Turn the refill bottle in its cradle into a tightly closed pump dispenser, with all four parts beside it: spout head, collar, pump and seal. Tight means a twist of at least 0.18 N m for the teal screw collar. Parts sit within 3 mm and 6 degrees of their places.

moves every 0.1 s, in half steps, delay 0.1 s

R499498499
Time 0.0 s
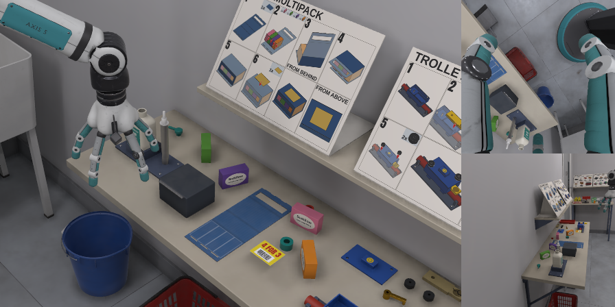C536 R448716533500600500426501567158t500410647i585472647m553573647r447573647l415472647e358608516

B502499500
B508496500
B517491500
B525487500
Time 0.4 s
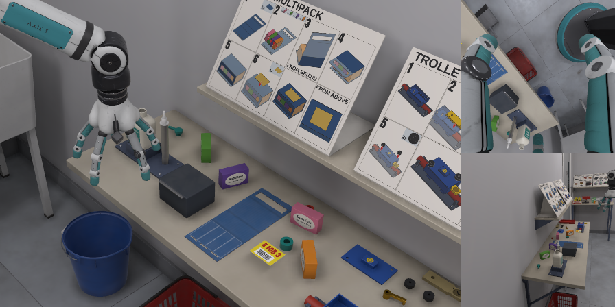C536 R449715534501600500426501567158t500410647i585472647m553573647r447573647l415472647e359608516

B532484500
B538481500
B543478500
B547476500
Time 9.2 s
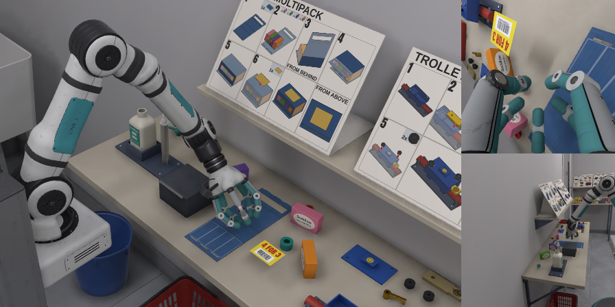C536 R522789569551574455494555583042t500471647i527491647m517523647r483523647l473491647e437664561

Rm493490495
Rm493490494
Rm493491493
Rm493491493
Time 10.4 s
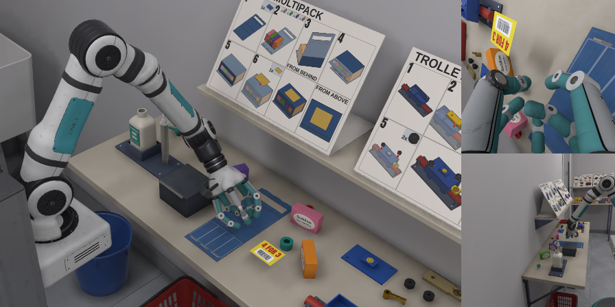C536 R522789569551574455494555583030t500471647i527491647m494492621r483523647l473491647e437664561

Rm496494490e494504497
Rm496495489
Rm496495489e492508494
Rm498497491e489510491
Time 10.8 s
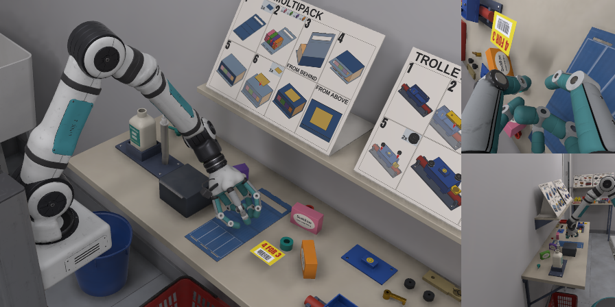C536 R522789569551574455494555583035t500471647i527491647m489485608r483523647l473491647e436665560

Rm499498493e486512491
Rm500500495e486514491
R500496497m500500495e485516489
Rm500500495e484518488
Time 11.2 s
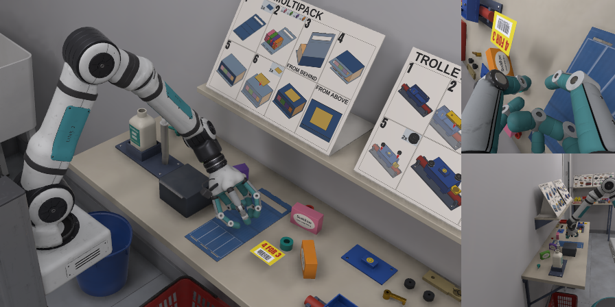C536 R522789569551574455494555583037t500471647i527491647m487482599r483523647l473491647e434667558

Rm500500495e482520486
R499498499m500501496e479524486
Re478526485
Re478528485
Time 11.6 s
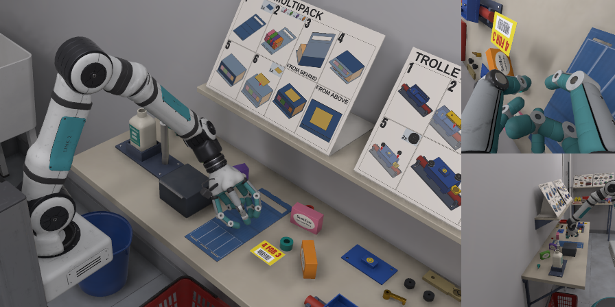C536 R522789569551574455494555583037t500471647i527491647m487483593r483523647l473491647e430672556

Re478530485
Re478532485
Re478532485
Re479532486
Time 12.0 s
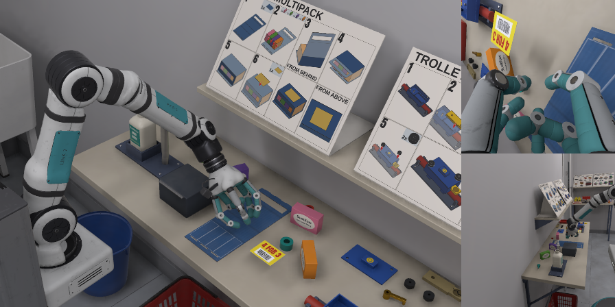C536 R522789569551574455494555583037t500471647i527491647m487483593r483523647l473491647e425678552

Re479532486
Re481534488
Re481534488
Re482534486
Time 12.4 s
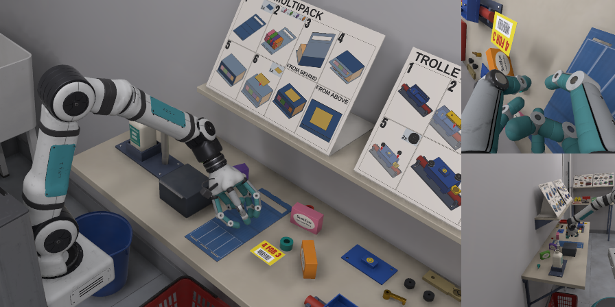C536 R522789569551574455494555583037t500471647i527491647m487483593r483523647l473491647e420686549

Re484536488
Re484536488
Re485536489
Re485536489
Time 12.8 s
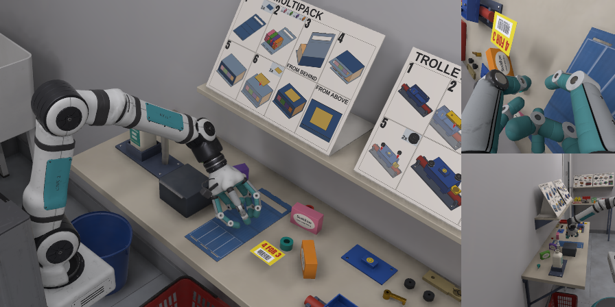C536 R522789569551574455494555583037t500471647i527491647m487483593r483523647l473491647e416693547

Re486538491
Re486538491
Re486538491
Re488538492
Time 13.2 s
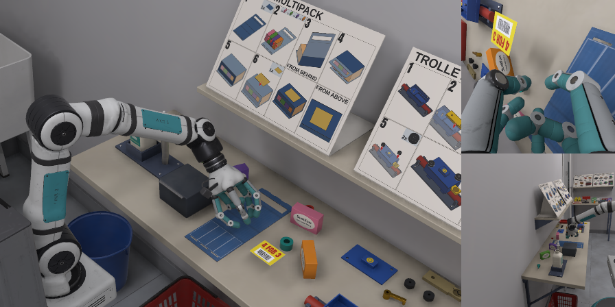C536 R522789569551574455494555583037t500471647i527491647m487483593r483523647l473491647e413701544

Re488538492
Re490538492
Re490538492
Re492534494
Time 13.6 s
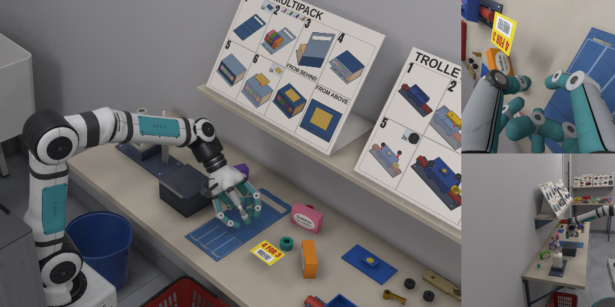C536 R522789569551574455494555583037t500471647i527491647m487483593r483523647l473491647e410710543

Re494528497
R501500499e497522497
R500502497e499518499
hold
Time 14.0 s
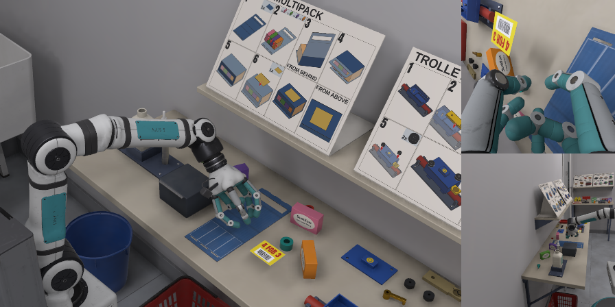C536 R522789569551574455494555583037t500471647i527491647m487483593r483523647l473491647e409716542

Re499510499
hold
hold
hold
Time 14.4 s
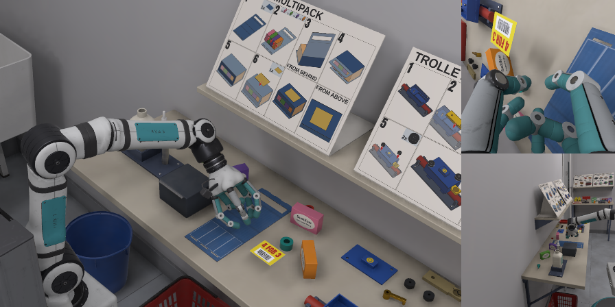C536 R522789569551574455494555583037t500471647i527491647m487483593r483523647l473491647e408718541

hold
R501500501507498502500
R503500503517496504500
R504498504524494505500
R504498507529492506500
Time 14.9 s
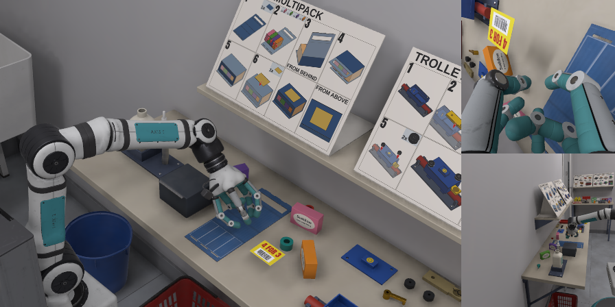C536 R522789569550577460492550586037t500471647i527491647m487483593r483523647l473491647e407718540

R504498507532492506500
R504498507532492506500
R507498507532492506500
R507498507534492504500
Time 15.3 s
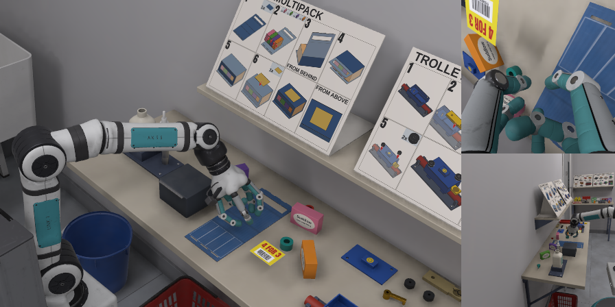C536 R523789572548586482485529595037t500471647i527491647m487483593r483523647l473491647e403718538

R507498507534492504500
R507500507532492506500
R505500509532492506500
R504500507532492506500
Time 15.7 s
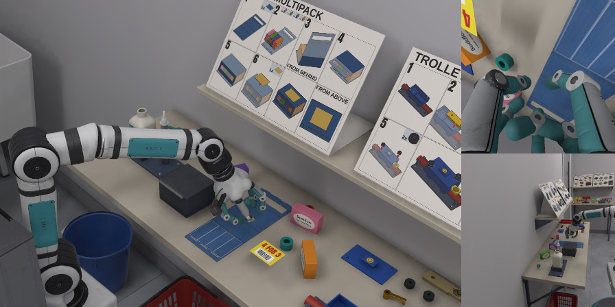C536 R525789574545589506479504598037t500471647i527491647m487483593r483523647l473491647e401718537

R504500507532490506500
R505500509532490506500
R505500509532492506500
R505500509532492506500
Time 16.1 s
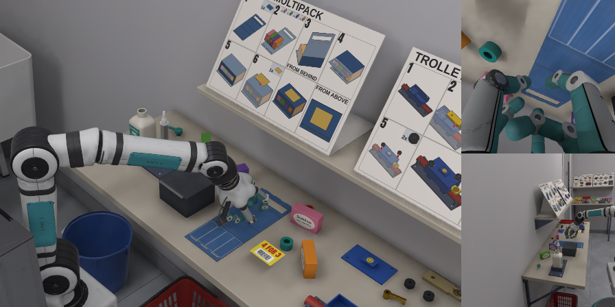C536 R526789577541586530473480594037t500471647i527491647m487483593r483523647l473491647e402718537

R505502509532492506500
R507502507534492504500
R507502507534492504500
R505500509532492506500
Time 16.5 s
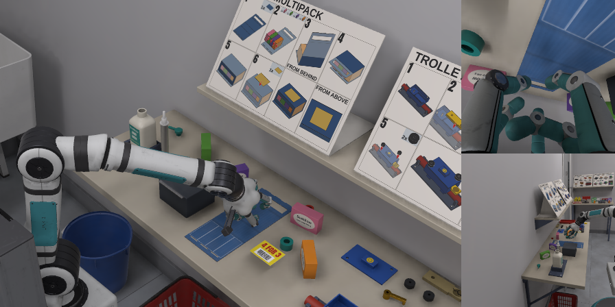C536 R527790580535577553469456584037t500471647i527491647m487483593r483523647l473491647e406718538

R504500507525494504500
R504500504518496502500
R501500501510498502500
hold
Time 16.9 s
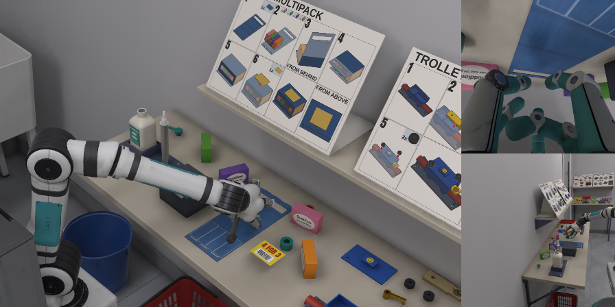C536 R528790582530567568466440573037t500471647i527491647m487483593r483523647l473491647e412719537

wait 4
R500498500
hold
R500500500
hold
hold
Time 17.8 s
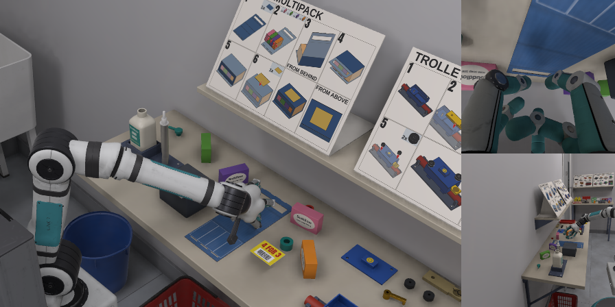C536 R528790582530566569467439572037t500471647i527491647m487483593r483523647l473491647e412719537

Rt500488500i506498500r503495501l506502501
hold
Rt500489500i507498500r507490495l512504495
Ri507497500r508490494l512504494
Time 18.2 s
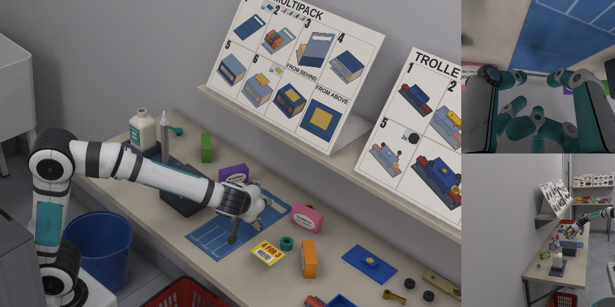C536 R528790582530566569467439572041t500461647i532490647m487483593r485519648l477493648e412719537

Ri508497500r508490494l512504494
Rr507491493l511504493
Rr507491493l511503493
Rr506491492l511504492
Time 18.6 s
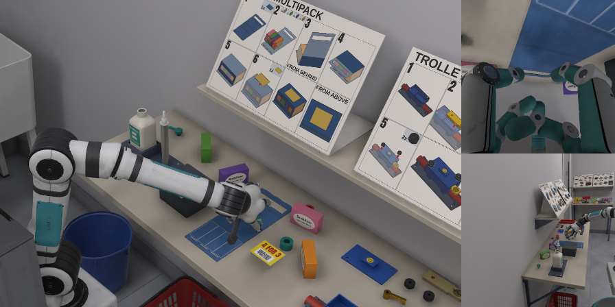C536 R528790582530566569467439572033t500457647i540487647m487483593r495509640l492496640e412719537

Rr505490492l510505492
Rr504490492l509506492
Rr503489492l509507492
Rr502489492l508508492
